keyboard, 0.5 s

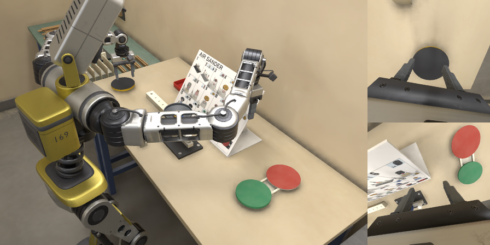R 228 712 987, 0 100 0, 40 0 -92, 71. L -297 857 1484, 0 100 0, -93 0 -36, 70. Base. Camera 934, 0 62 79, 100 0 0

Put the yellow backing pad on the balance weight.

L> a31 f14 w47 e3
